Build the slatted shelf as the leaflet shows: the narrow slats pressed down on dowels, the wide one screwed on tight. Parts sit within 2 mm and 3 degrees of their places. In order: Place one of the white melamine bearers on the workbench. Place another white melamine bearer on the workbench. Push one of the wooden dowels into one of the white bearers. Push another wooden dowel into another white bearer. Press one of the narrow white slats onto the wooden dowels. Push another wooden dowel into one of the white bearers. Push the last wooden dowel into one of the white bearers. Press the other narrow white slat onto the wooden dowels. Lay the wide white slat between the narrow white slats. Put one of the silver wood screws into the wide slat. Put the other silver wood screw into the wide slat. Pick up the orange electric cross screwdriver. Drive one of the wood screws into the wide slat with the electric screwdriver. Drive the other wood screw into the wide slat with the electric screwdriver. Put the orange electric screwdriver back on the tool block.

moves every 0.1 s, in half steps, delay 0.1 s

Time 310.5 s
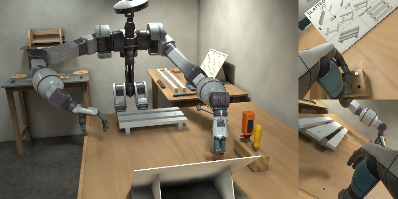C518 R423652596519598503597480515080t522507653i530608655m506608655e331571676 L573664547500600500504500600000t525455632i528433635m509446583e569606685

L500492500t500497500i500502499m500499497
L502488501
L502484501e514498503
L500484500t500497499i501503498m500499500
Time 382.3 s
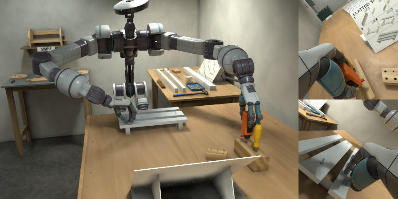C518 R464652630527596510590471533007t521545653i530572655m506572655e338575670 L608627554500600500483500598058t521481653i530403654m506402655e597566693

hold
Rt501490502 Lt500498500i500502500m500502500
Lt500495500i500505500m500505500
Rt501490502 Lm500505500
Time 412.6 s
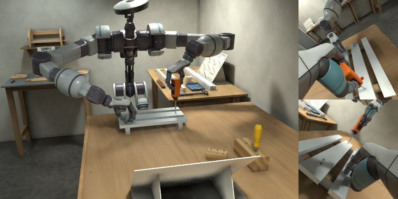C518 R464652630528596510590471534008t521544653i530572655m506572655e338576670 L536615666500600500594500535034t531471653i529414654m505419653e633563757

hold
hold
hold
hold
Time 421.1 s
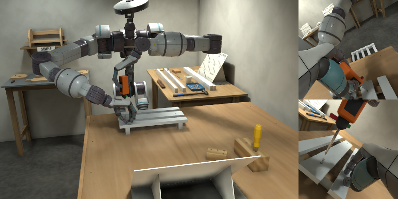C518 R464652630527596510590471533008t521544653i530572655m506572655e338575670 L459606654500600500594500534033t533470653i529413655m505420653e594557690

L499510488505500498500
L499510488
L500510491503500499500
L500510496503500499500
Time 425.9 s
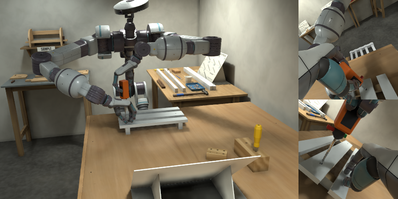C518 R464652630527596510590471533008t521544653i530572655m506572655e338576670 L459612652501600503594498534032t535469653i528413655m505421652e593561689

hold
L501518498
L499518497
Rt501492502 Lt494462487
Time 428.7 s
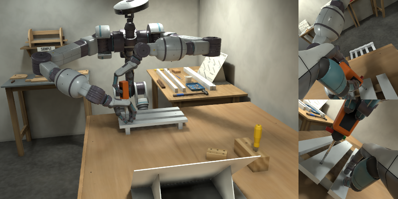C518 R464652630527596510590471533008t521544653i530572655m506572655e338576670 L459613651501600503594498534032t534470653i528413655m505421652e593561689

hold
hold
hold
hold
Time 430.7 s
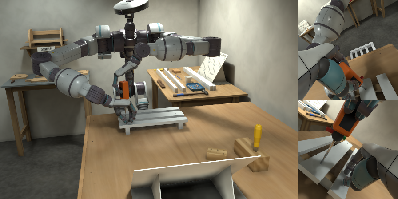C518 R464652630527596510590471533007t521544654i530572655m506572655e338575670 L459613651501600503594498534033t533470653i528413655m505420652e593561689

Rt499491501
hold
hold
hold
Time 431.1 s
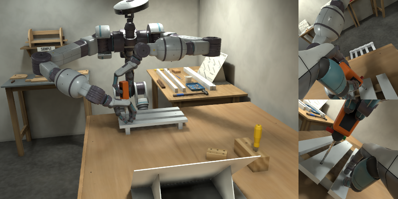C518 R464652630527596510590471533008t521544653i530572655m506572655e338576670 L459613651501600503594498534033t533470653i528413655m505420652e593561689

hold
Rt500492502 L501514498
L501516498
hold
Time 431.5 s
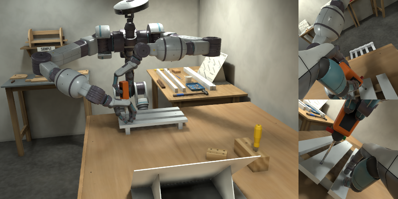C518 R464652630527596510590471533008t521544653i530572655m506572655e338576670 L459613651501600503594498534033t533470653i528413655m505420652e593561689

L499516497
hold
Rt500493502 L501518498
hold
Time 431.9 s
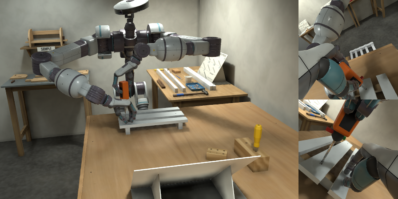C518 R464652630527596510590471533008t521544653i530572655m506572655e338576670 L459613651501600503594498534033t533470653i528413655m505420652e592561689

Lt494461486m501508497
L501518498
hold
L501518498
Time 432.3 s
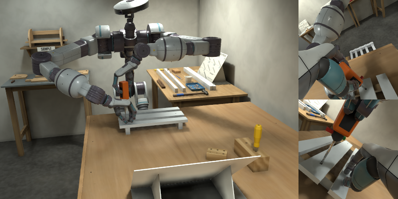C518 R464652630527596510590471533008t521544653i530572655m506572655e338576670 L459614652501600503594498534033t533470653i528413655m505420652e593562689

L501520498
hold
L501520498
hold
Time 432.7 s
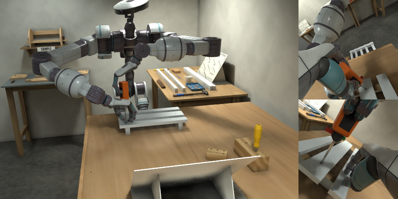C518 R464652630527596510590471533008t521544653i530572655m506572655e338576670 L459614652501600503594498534033t533470653i528413655m505420652e593562689

L501522498
hold
hold
hold
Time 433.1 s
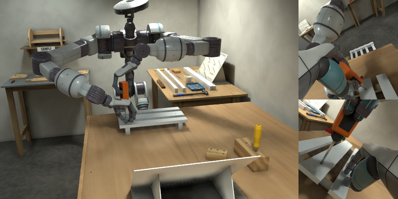C518 R464652630527596510590471533008t521544653i530572655m506572655e338576670 L459614652501600503594498535033t533470653i528413655m505420652e593562689

hold
Rt501493502
L501522498
hold
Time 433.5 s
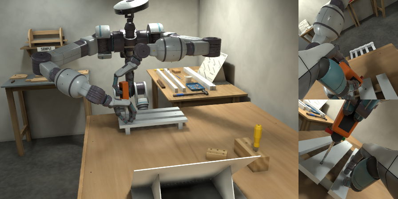C518 R464652630527596510590471533008t521544653i530572655m506572655e338576670 L459614652501600503594498535033t533470653i528413655m505420652e593562689

hold
L502522496
hold
L501522498
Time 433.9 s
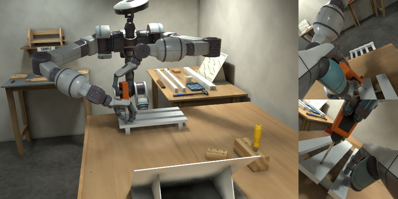C518 R464652630527596510590471533008t521544653i530572655m506572655e338576670 L459614652501600503594498535033t534470653i528413655m505420652e593562689

L501524498
hold
hold
hold
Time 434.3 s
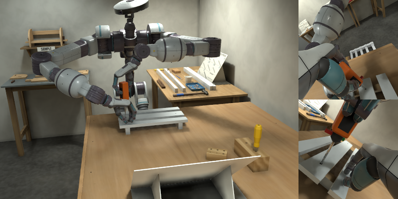C518 R464652630527596510590471533008t521544653i530572655m506572655e338576670 L459615652501600503594498535033t534469653i528413655m505420652e593562689

hold
hold
hold
hold
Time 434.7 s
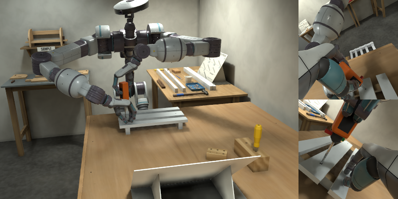C518 R464652630527596510590471533008t521544653i530572655m506572655e338576670 L459615652501600503594498535033t534469653i528413655m505420652e593562689

hold
hold
hold
hold
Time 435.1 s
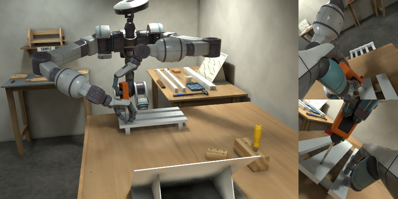C518 R464652630527596510590471533008t521544653i530572655m506572655e338576670 L459615652501600503594498535033t534469653i528413655m505420652e593563689

Rt500492501
hold
hold
hold
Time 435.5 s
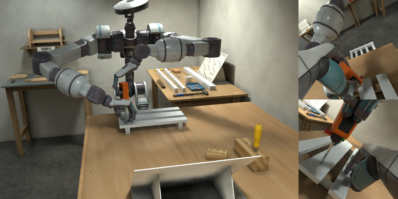C518 R464652630527596510590471533008t521544653i530572655m506572655e338576670 L459615652501600503594498535033t534469653i528413655m505420652e593563689

hold
hold
Rt500493502
hold
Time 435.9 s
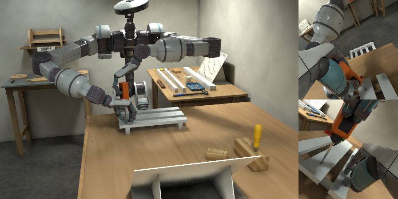C518 R464653630527596510590471533008t521544653i530572655m506572655e338576670 L459615652501600503594498535033t534469653i528413655m505420652e593563689

Rt501493502
hold
hold
Rt501494502
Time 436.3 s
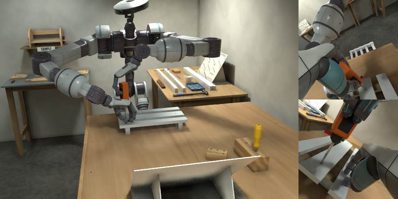C518 R464652630527596510590471533008t521544653i530572655m506572655e338576670 L459615652501600503594498535033t534469653i528413655m506420652e593563689

hold
hold
hold
hold
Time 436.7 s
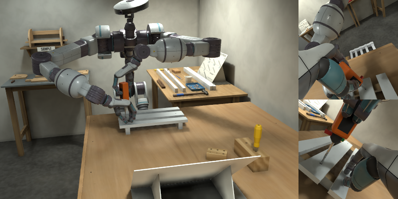C518 R464652630527596510590471533007t521544653i530572655m506572655e338576670 L459615652501600503594498535033t534469653i528413655m506420652e593563689

hold
hold
hold
Rt500493502
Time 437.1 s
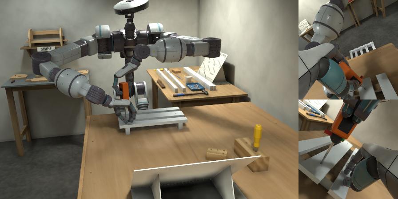C518 R464652630527596510590471533007t521544653i530572655m506572655e338576670 L459615652501600503594498535033t534469653i528413655m506420652e593563689

hold
hold
hold
hold
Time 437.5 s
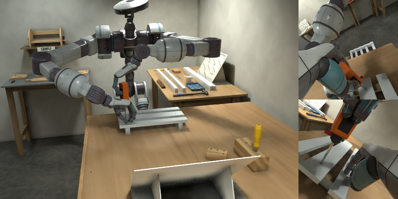C518 R464652630527596510590471533007t521544653i530572655m506572655e338576670 L459615652501600503594498535033t534469653i528413655m506420652e593563689

hold
hold
hold
hold
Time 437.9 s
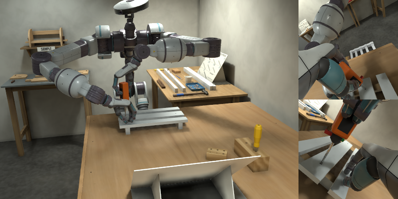C518 R464652630527596510590471533007t521544653i530572655m506572655e338575670 L459615652501600503594498535033t534469653i528413655m506420652e593563689

hold
L501518498
Rt500492501
L502520496
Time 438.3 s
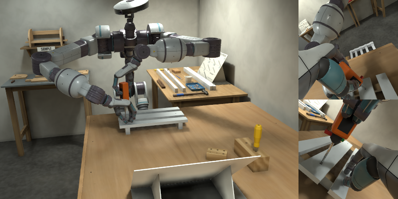C518 R464652630527596510590471533007t521544653i530572655m506572655e338575670 L459615652501600503594498535033t534469653i528413655m506420652e593563689

hold
L501520498
hold
Rt500493502
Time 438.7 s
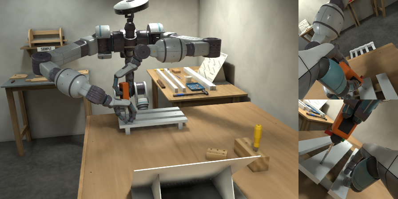C518 R464652630527596510590471533008t521544653i530572655m506572655e338576670 L459615651501600503594498535033t534469653i528413655m506420652e593563689

L501522498
hold
hold
L499522497
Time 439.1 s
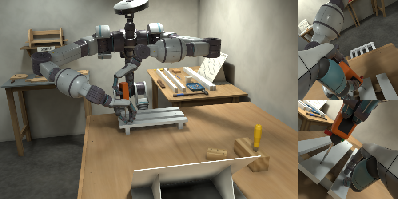C518 R464652630527596510590471533008t521544653i530572655m506572655e338576670 L459616652501600503594498535033t534469653i528413655m506420652e593563689

hold
L501524498
hold
hold
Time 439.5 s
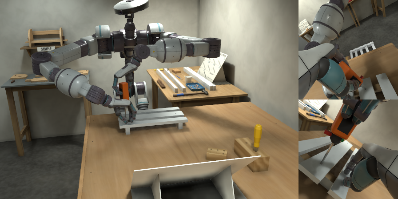C518 R464652630527596510590471533008t521544653i530572655m506572655e338576670 L459616651501600503594498535032t534469653i528413655m506420652e592563689

hold
L501524498
Rt501494502
hold
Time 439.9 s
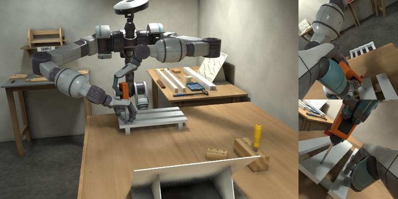C518 R464652630527596510590471533008t521544653i530572655m506572655e338576670 L459616652501600503594498535032t535469653i528413655m506420652e592563689

L502524496
hold
hold
hold
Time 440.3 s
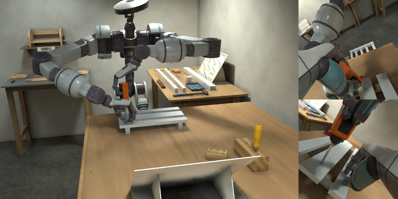C518 R464652630527596510590471533007t521544653i530572655m506572655e338576670 L459616651501600503594498535032t535469653i528413655m506420652e592563689

hold
hold
Rt501493502
hold
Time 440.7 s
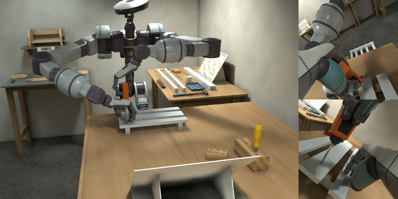C518 R464652630527596510590471533007t521544653i530572655m506572655e338576670 L459616651501600503594498535032t535469653i528413655m506420652e592563689

hold
hold
Rt500492501
hold
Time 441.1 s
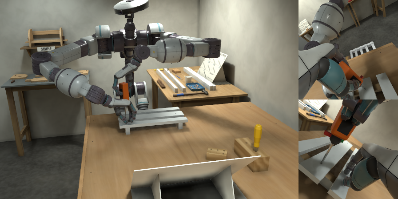C518 R464652630527596510590471533007t521544654i530572655m506572655e338576670 L459616651501600503594498535032t535469653i528413655m506420652e592563689

hold
hold
hold
hold
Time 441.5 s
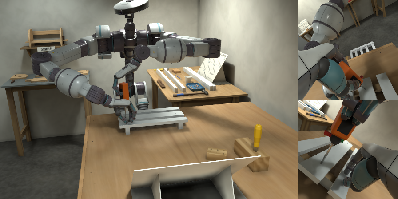C518 R464652630527596510590471533008t521544653i530572655m506572655e338576670 L459616651501600503594498535032t535469653i528413655m506421652e592563689

hold
hold
hold
L501522498
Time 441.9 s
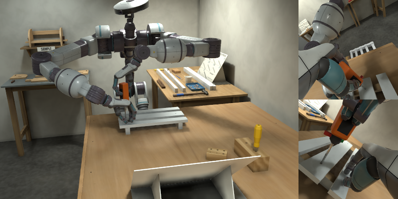C518 R464652630527596510590471533008t521544653i530572655m506572655e338576670 L459616651501600503594498535032t535469653i527413655m506421652e592563689

Rt500493502
L500524500
hold
L503524499
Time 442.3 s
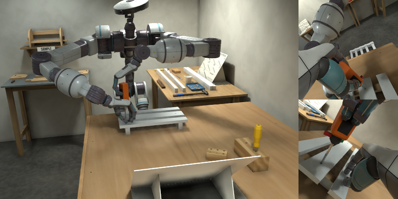C518 R464652630527596510590471533008t521544653i530572655m506572655e338576670 L459616651501600503594498535032t536469652i527412655m506421652e592563689

L503526499
hold
hold
hold
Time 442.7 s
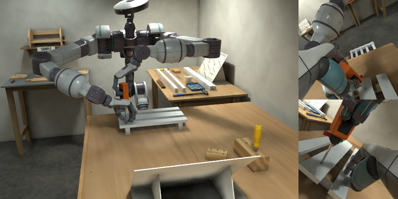C518 R464652630527596510590471533008t521544653i530572655m506572655e338576670 L459616652501600503594498535031t538469652i527412655m506422652e593564689

hold
Rt500490502i500503500m500504500 L503520499
R499510497t500485501i500507500m500507500 L504514497e500500500
R497492496t500480501i500510500m500510500e498488499 L502512496
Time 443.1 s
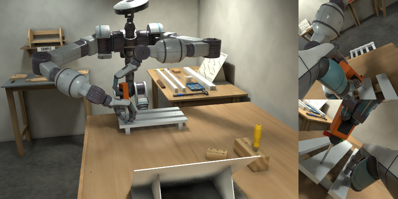C518 R464652630527596510590471533009t521544653i530573655m506573655e338576670 L459616652501600503594498535031t538469652i527412655m506422652e593564689

R492474494503502499500t499475501i500511500m500511500 L501510498
R486462493510506498500t499476500i500511500m500511500
R480464494520510497500t500492499i500511500m500511500 L499510502
R479474493525514495500t501498499i500511500m500511500
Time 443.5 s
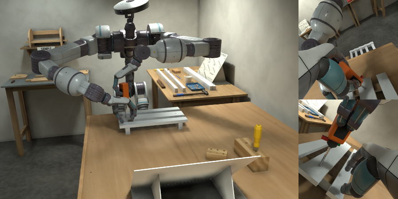C518 R463648629528595512590470531045t520520654i530585655m506586654e337573671 L459616651501600503594498534032t535469652i528412655m506420652e593563689

R477484492530516495500t501499500i500511500m500511500 Lt494462486m501510497
R475486491531518496500t501495500i500511500m500511500
R473486490532518495500t500492500i500510500m500510500e483524520
R474486493532518495500e482534525
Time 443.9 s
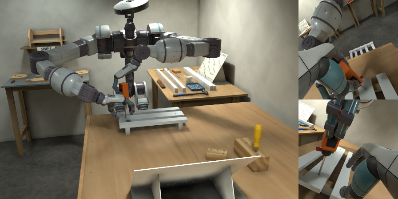C518 R458642629533590527592462514063t521516653i530599655m506600655e334574674 L459616651501600503594498534033t534469653i528412655m506420653e593563689

R476488494532520495500e481538526 Lt496462486
R475486496532520495500e481536526
R472490497533518497500e481536528
R472488497531518496500e481532528
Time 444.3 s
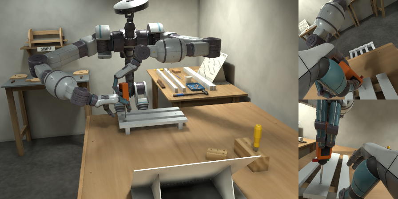C518 R453639628541581542590458492075t521510653i530606655m506606655e330581679 L459616651501600503594498534032t535469652i528412655m506420653e593562689

R474488498532518495500e480530530
R472488497532520495500e479530532
R471488498532520495500e479528534
R471488498532518495500e479526536 Lt496462486
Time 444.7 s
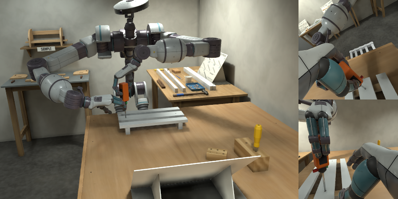C518 R448635628550568553587460470076t521510653i530606655m506606655e326587685 L459616651501600503594498534032t535469652i528412655m506420653e593563689

R472486501532518495500e479524536
R478488507532518495500e476524537
R484486509532520495500e475520539
R486488513532520495500e476518541
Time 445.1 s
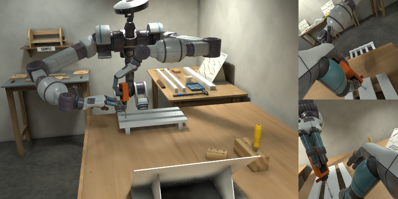C518 R443631629560553560580466451076t521510653i530606655m506606655e321592693 L459616651501600503594498534032t536469652i528412655m506420653e593563689

R487486516532518495500e475514543
R488488519532518495500e475514543
R490488519532518495500e476512546 Lt496462486
R489486517532518495500e475508548
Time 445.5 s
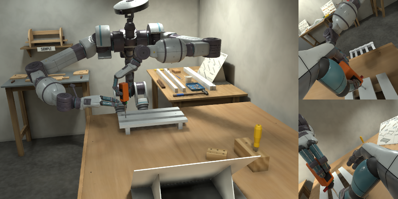C518 R441627632570537562571477434076t521510653i530606655m506606655e316595701 L459616651501600503594498534032t536469652i528412655m506421653e593563689

R489486517532518495500e476504546
R491490518530518495500e476504546
R494488520527518496500e478502542
R508492527522514496500e483508536
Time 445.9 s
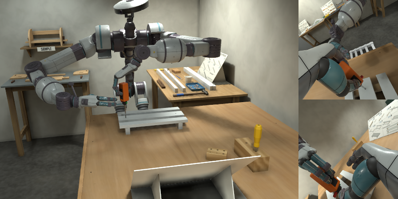C518 R439623636579521558561491421076t521510653i530606655m506606655e311596711 L459616651501600503594498534032t537469652i528412655m506421652e593562689

R523496533515510497500e491514529
R531500532508504498500e500522521
R530504525e504526514
R519506515
